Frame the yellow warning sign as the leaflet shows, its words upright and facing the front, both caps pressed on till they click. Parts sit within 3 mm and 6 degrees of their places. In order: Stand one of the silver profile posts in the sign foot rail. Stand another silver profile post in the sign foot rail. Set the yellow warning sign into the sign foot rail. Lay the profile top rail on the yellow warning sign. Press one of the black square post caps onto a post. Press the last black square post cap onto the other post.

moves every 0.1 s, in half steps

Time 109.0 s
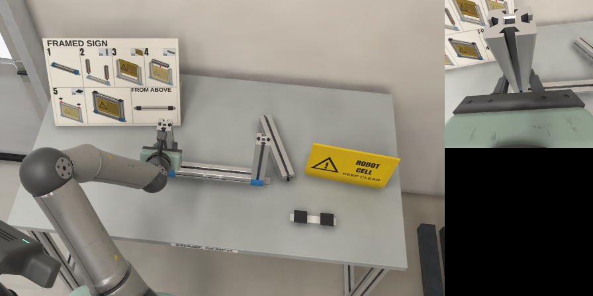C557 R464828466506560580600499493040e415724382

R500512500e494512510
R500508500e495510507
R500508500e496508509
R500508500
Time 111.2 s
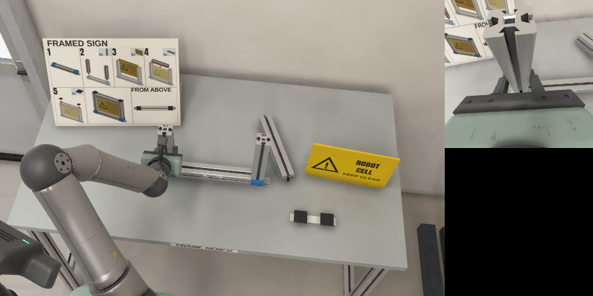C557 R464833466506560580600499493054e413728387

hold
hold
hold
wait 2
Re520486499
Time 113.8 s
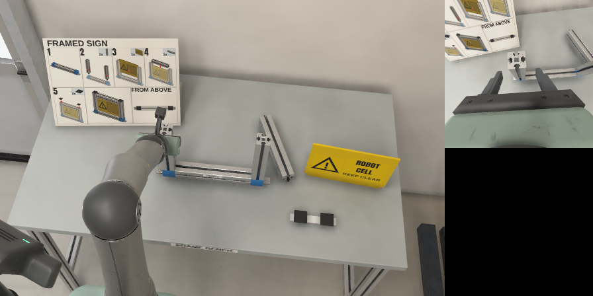C557 R464806456504579562600500493072e454702351

R494470489491500500500
R496482493494500501500
R501492497
hold
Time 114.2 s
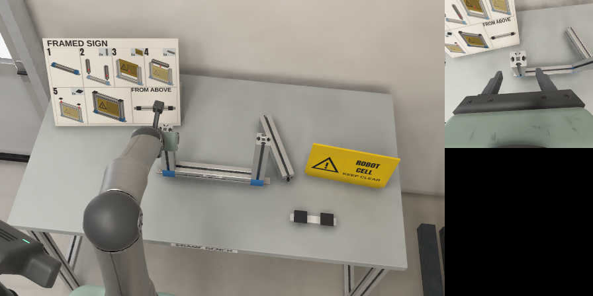C557 R463801454504582558600500493072e455702346

R500500500
hold
hold
R504500500500498500500
R509498500497496499500
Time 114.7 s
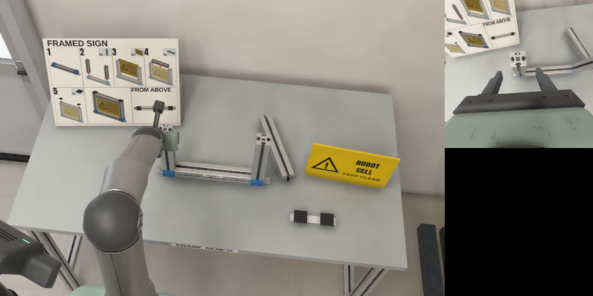C557 R463801454504582558600500494072e455702346

R520496499494494497500
R530498497493490495500
R546496496492486493500
R557494497488482490500
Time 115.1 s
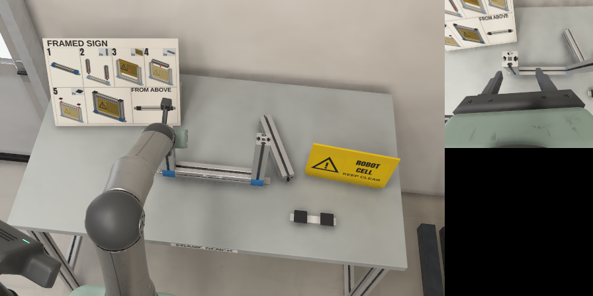C557 R470800454503584554600496502072e456702347

R565494495484480488500
R572494495483478489500
R574494495483476489500
R574492495484476486500
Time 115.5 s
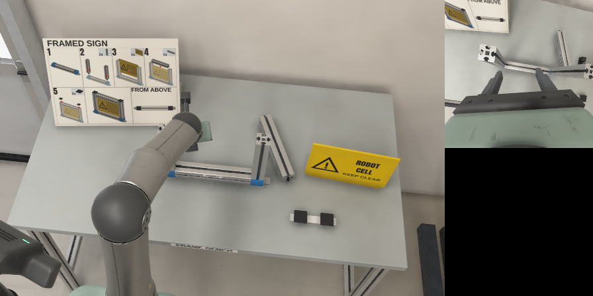C557 R486799453502590543597489519072e458703351

R571492494484476486500
R571492494484478486500
R574494495482478487500
R574492495482478487500
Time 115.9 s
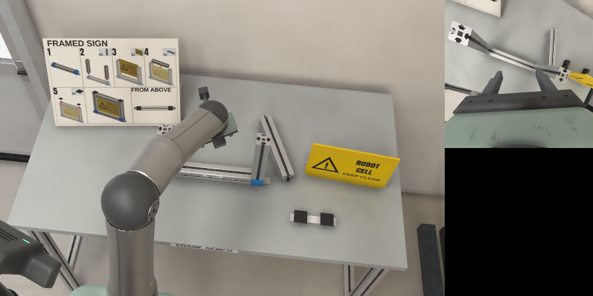C557 R502797452505595531591483539072e462704358

R574494495484478488500
R576494494484476488500
R575494496484476486500
R577494500484478486500
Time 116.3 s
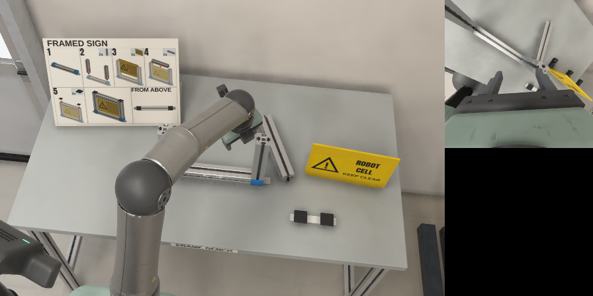C557 R519795451509598520580481557072e466707366

R578496502484478488500
R580500505482478487500
R581502507484478486500
R582502509484478488500
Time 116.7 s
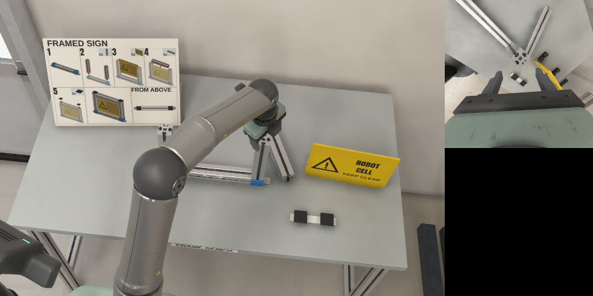C557 R536795452516598509567482572072e473712376

R584504510484478488500
R584506514484476486500
R584508514484476486500
R584508514484478486500
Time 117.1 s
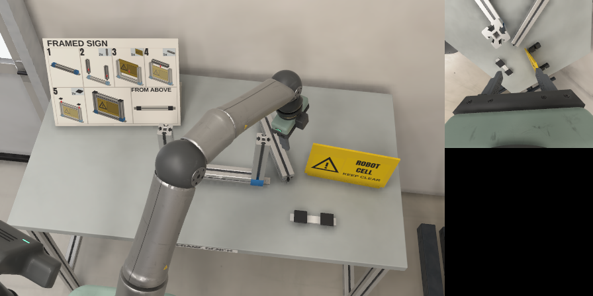C557 R555796455524597500551487585072e482721386

R584510514484478486500
R584508514484478486500
R586508513484478488500
R585508516484476488500
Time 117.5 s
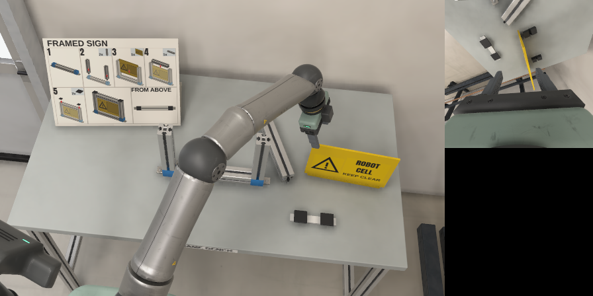C557 R574798458534594493534495594072e493732394

R583514515486478487500
R577522513487482489500
R565534506491486491500
R548550501494492494500
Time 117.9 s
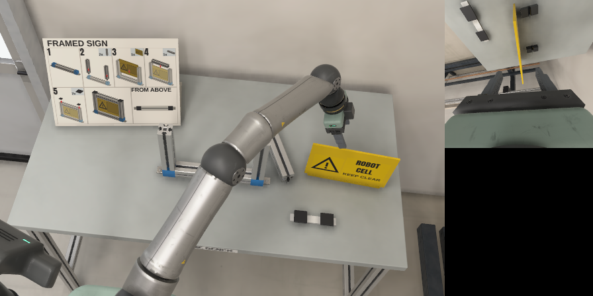C557 R591803460542590489520503598072e504747400

R533550498
R524546498
R516532496
R510520497
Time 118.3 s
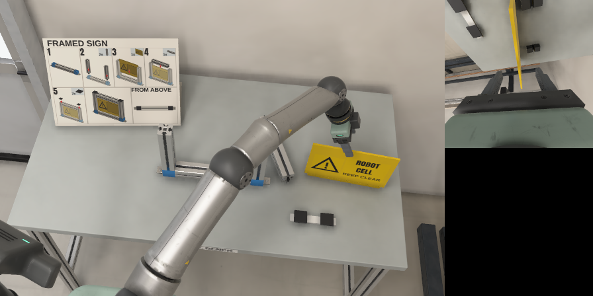C557 R597813460544589488519503598072e507753401

R504510500
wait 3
R500500500
hold
hold
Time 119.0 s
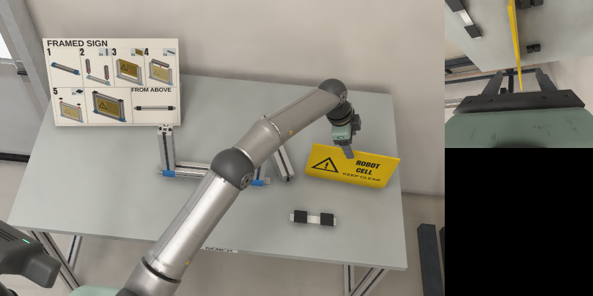C557 R597814460544589489519503598072e508753402

R502502499500500500460
R504508498500500500460
R506514499500500500461
R509520500
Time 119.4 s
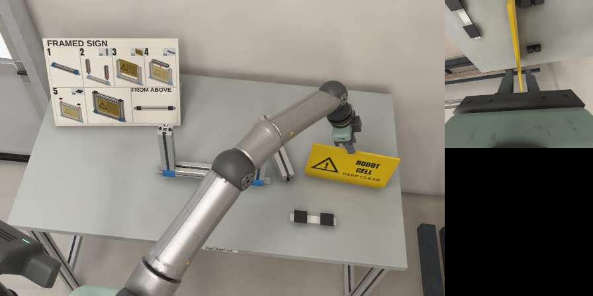C557 R599816460544589489519503598028e508754402

R512528498
R516536496500498500500
R519538497
R519536497
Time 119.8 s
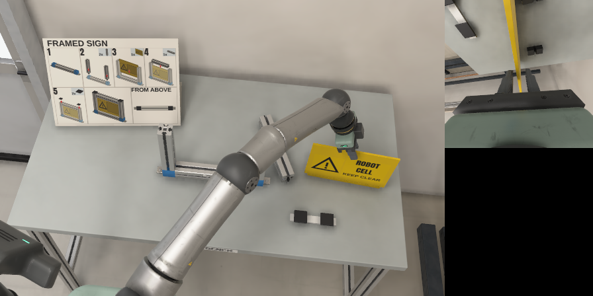C557 R602824459544589489518503598028e511759402

R514530497
R510522497
R506516499
R504510500
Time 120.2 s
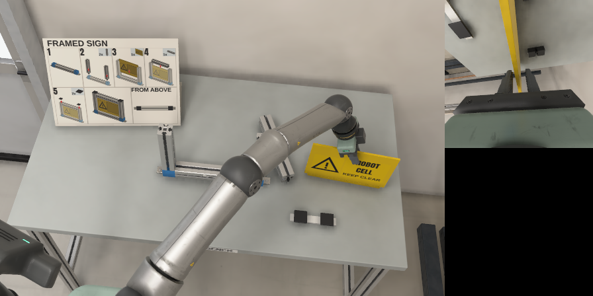C557 R604829458544589489518503598028e513762402

hold
hold
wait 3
R500500500501500502472
hold
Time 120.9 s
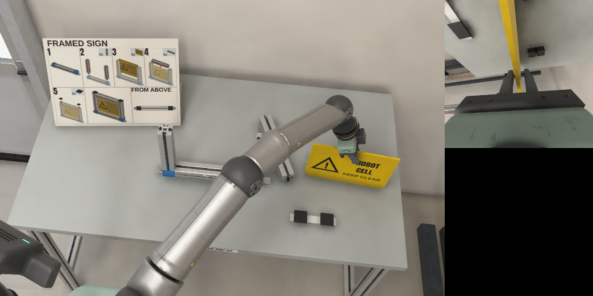C557 R604829458543590489518503598008e514763402

R499500498500500500500
hold
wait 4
R500494500
R500486500
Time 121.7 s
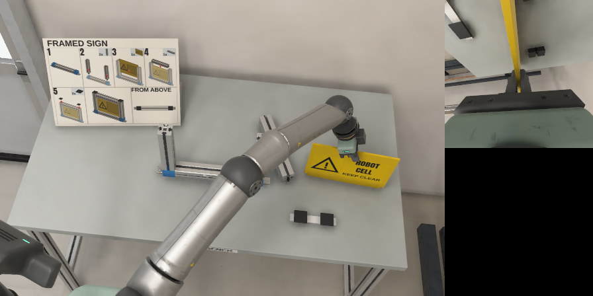C557 R604829458543589489518503598006e513762402

R497472499
R496458497
R492440498
R490430498
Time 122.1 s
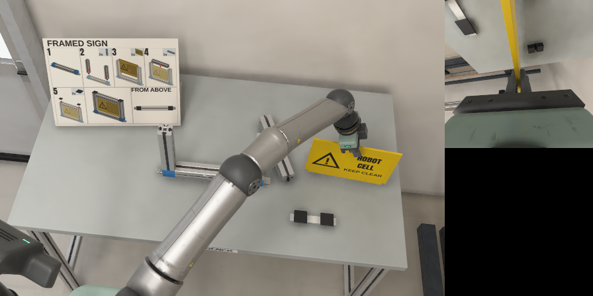C557 R603820458543589489518503598006e512758401

R485422497500498500500
R480420497
R476416497500498500500
R474418498
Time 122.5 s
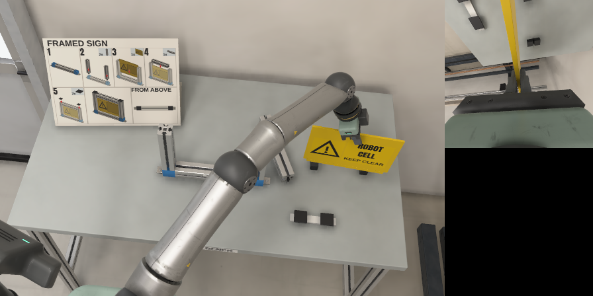C557 R599802457543590490517503599006e509750398

R474418498500498500500
R476420497
R475420495500498500500
R473418496
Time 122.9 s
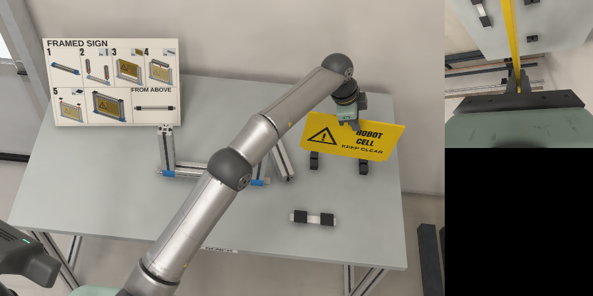C557 R593784457544590491515503599006e506744396

R469424496500498500500
R467432497500498500500
R459440499500498500500
R451448501500498500500
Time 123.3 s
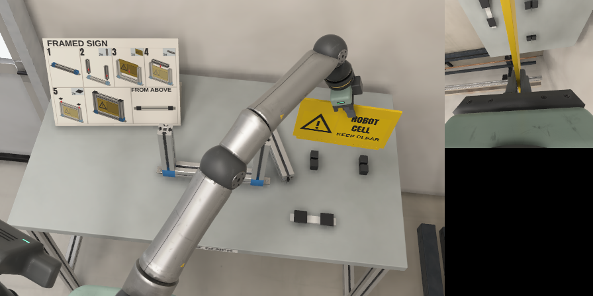C557 R586769456544590491514503599006e501738394

R444460501
R439470501500498500500
R431480503e440452485
R423488505
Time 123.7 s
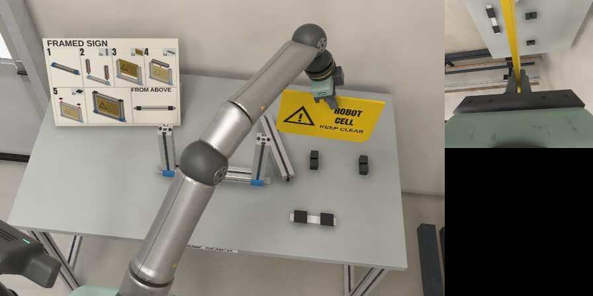C557 R572762456544589492512503599006e490728391

R417494506
R417496506500498500500
R415498507
R415498507
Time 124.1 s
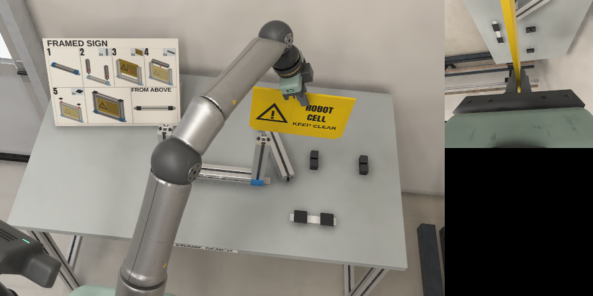C557 R553761458544589493511502599006e478719386

R414498505498498501500
R414498505
R412500506
R415500507
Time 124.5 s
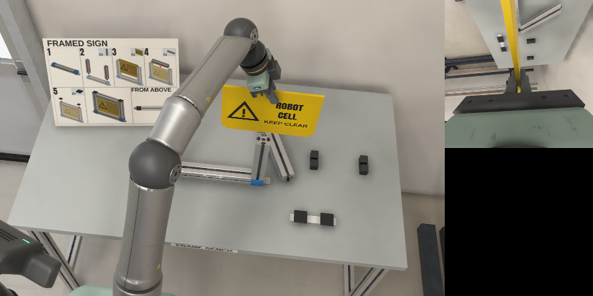C557 R534761459544589493510503599006e468714381

R415498507500498500500
R415500507
R417500506
R418500507
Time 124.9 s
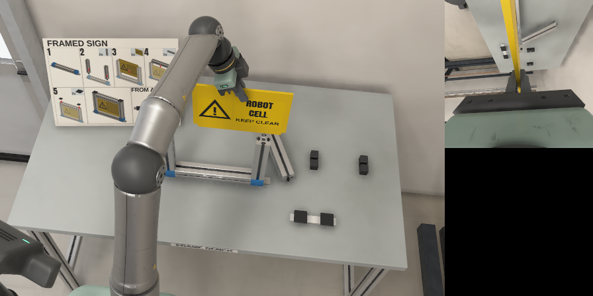C557 R515761461545589493510503600006e461711377

R426506505500498500500
R438514503
R460524501
R479530502
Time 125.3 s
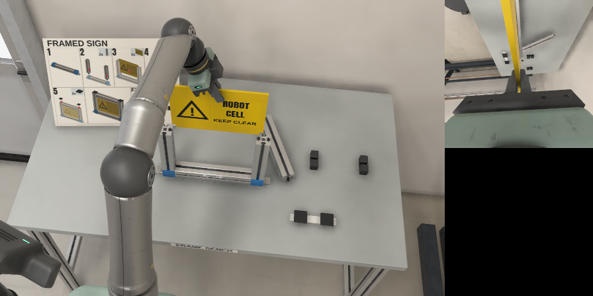C557 R502764462545589494509503600006e457710375

R489526501
R493516499
R496506500
hold
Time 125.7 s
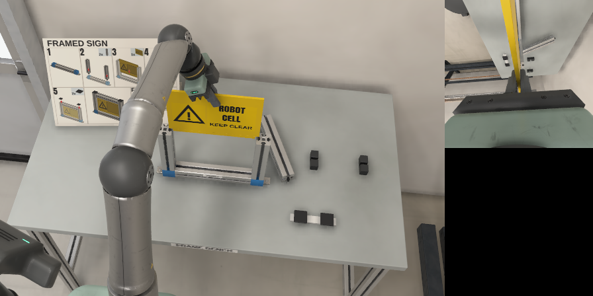C557 R500768462545589494509503600006e457710375

hold
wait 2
R500500500
R500504500
R500506500
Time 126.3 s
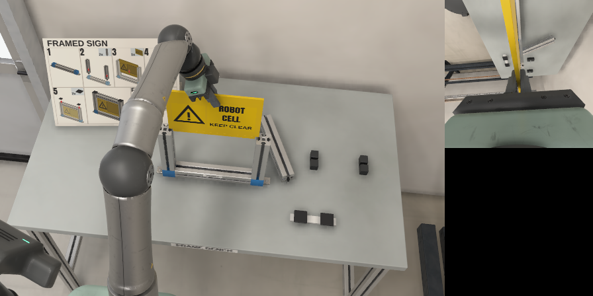C557 R500769462545589493509503600006e457710375

R500508500
R500508500
R500508500
R500508500
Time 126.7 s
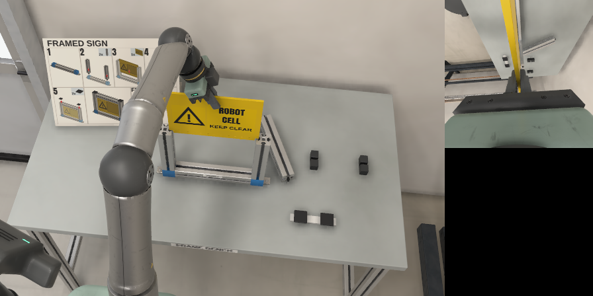C557 R500771462545589493509503600006e457710375

R499508498
R499508498
R500508500
R500510500
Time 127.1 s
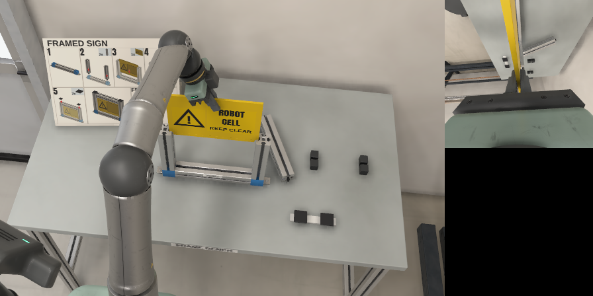C557 R500773462545589493509503600006e457710375

R500510500
R500508500
R500510500
R500508500
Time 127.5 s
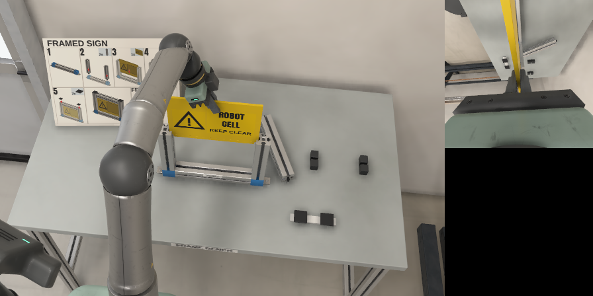C557 R500776462545589493509503600006e457710376

hold
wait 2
R500500500
R500506500
R500510500
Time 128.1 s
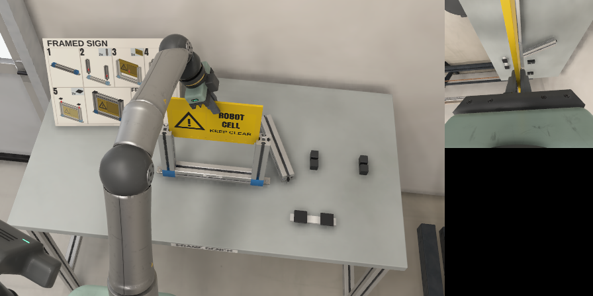C557 R500777462545589494509503600006e457710376

R499510498
R499510498
R500510500
R500510500
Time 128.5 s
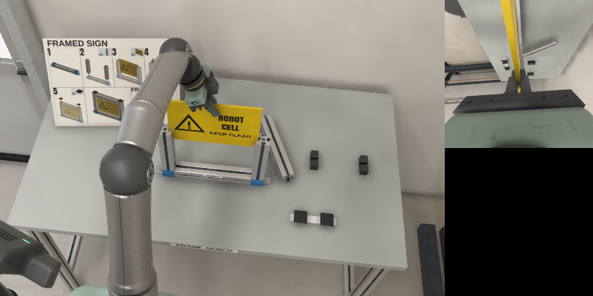C557 R500779462545589494509503600006e457710376

R500510500
R500510500
R500510500
R500510500
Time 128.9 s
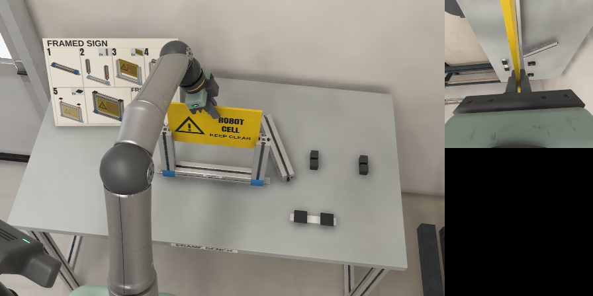C557 R500782462545589493509503600006e457711376

R500510500501500502500
R500510500
R499510498
R499510498
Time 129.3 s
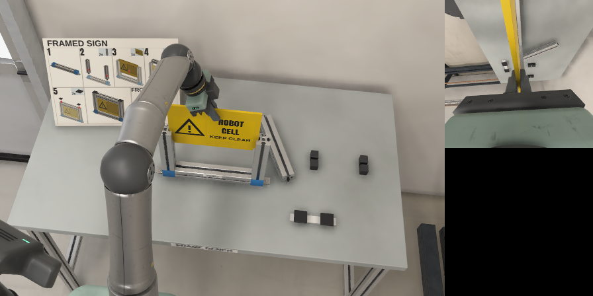C557 R500784462544590494509503600006e457711377

R500510500
R500510500
R500510500
R500510500
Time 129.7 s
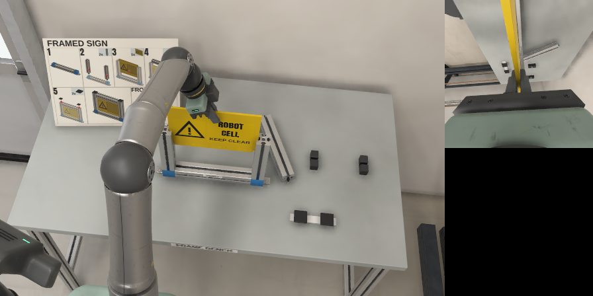C557 R500787462544590494509503600006e457711377

R500510500
R500510500
R500510500
R498510501
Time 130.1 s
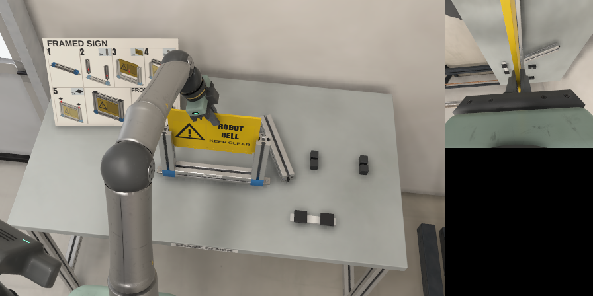C557 R500789462544590494509503600006e457711378

R498508501
R500508500
R500510500
R500510500
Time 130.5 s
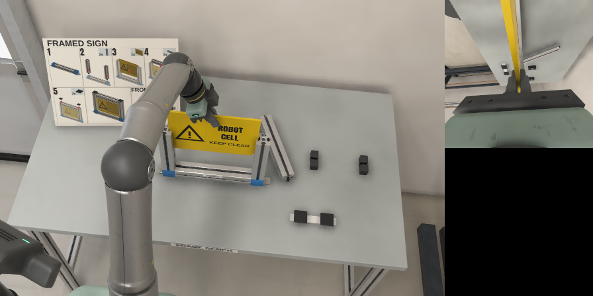C557 R500792462544590494509503600006e457712379

R499510498
R499510498
R500510500
R500510500
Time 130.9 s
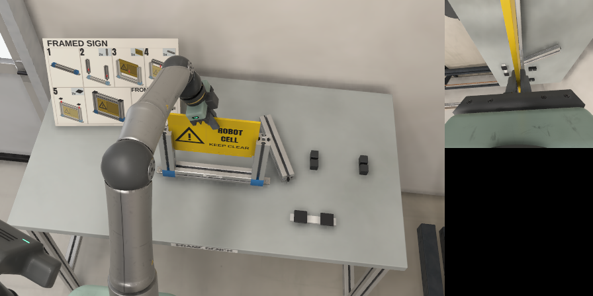C557 R500794462544590494509503600006e457712379

R500510500
R500510500
R500510500
R500510500
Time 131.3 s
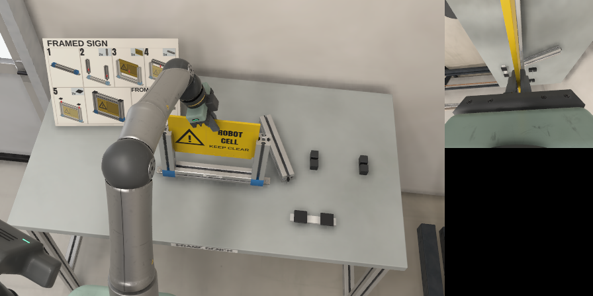C557 R500797462544590494509503600006e457712380

R500510500
R500510500
R500510500
R500508500
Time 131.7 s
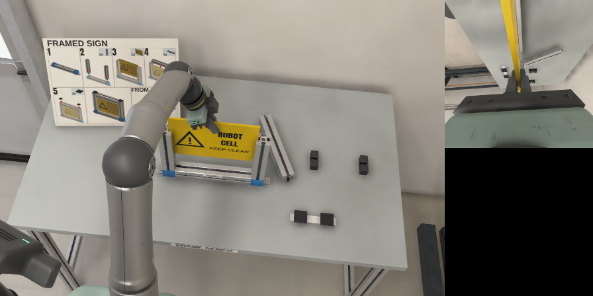C557 R500799462544590494509503600006e457713381

R500508500
R500510500
R500510500
R499510498
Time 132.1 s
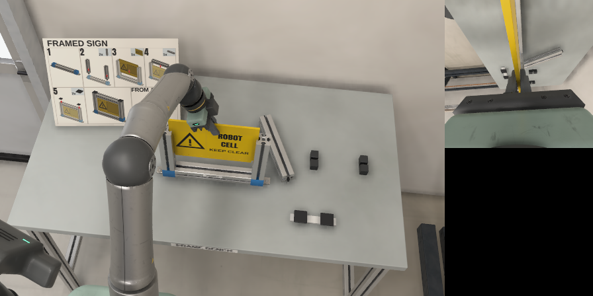C557 R500802462544590494509503600006e457713382

R499510498
R498510501
R498510501
R500510500
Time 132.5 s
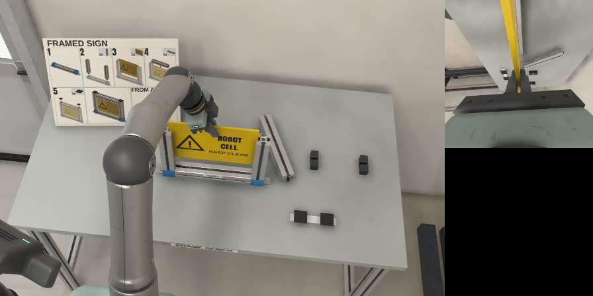C557 R500804462544590494509503600006e457714383

R500510500
R500510500
R500510500
R500508500
